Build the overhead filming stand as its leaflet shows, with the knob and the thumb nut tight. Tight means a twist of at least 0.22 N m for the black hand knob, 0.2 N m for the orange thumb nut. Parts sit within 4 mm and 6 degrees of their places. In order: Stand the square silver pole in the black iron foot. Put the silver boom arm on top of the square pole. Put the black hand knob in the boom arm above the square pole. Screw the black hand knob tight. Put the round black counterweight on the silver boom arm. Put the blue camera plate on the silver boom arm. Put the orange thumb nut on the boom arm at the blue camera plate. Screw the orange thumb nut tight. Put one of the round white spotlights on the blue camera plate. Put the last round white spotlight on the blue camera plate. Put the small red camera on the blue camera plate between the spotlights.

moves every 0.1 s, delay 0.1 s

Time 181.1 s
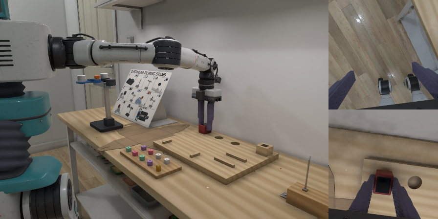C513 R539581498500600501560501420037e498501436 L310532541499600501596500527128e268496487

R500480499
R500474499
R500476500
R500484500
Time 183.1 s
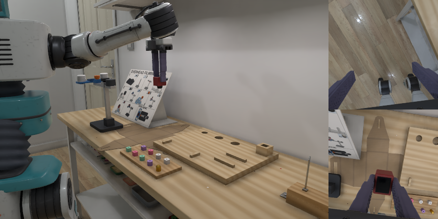C513 R482527511502600501559500420037e495473438 L310532541499600501596500527128e268495487

R445483524e500482537
R446484526e500486544
R446486528e499494552
R451488527e494492549
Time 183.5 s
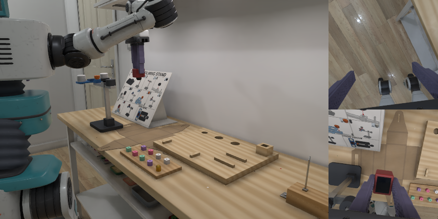C513 R459520522503600501560499420037e494467458 L310532541499600501596500527128e268495487

R457489525e486478537
R457489524e476465528
R452490526e468460529
R447492530501501501500
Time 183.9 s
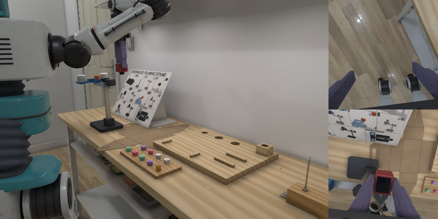C513 R442516531503600501560499420037e483453473 L310532541499600501596500527128e268495487

R444495532e461473539
R444498533502500501500e466491546
R447500536e469504550
R453503539501500502500e470512550
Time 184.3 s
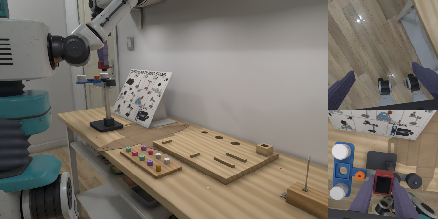C513 R417514545504600501559499420037e466446493 L310532541499600501596500527128e268495487

R461511541e472518546
R471519538e478522539
R486522528e490521526
R498520517e499514513
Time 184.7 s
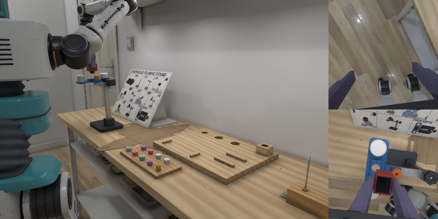C513 R402520560503600501560499420037e456454510 L310532541499600501596500527128e268495487

R502511508
hold
hold
hold
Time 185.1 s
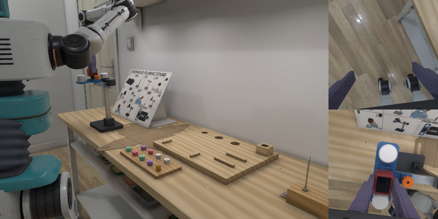C513 R402524563502600502559501420037e456456511 L310532541499600501596500527128e268495487

R501504500
R501509500
R501511500
R501510500
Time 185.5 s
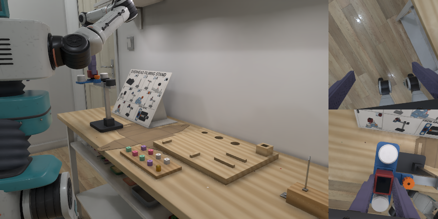C513 R402527563502600502559500419037e457457511 L310532541499600501596500527128e268495487

R501506500
hold
hold
hold
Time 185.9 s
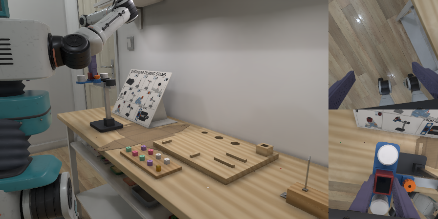C513 R403529563502600502559500419037e457457511 L310532541499600501596500527128e268495487

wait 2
R500501500
R500503500
R500503499
hold
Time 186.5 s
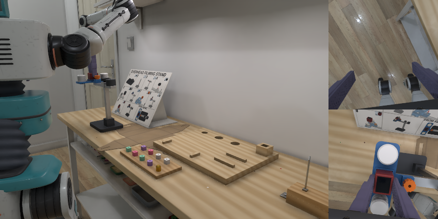C513 R403530563502600502559501419037e457457512 L310532541499600501596500527128e268495487

hold
hold
R500501500500500500517
hold
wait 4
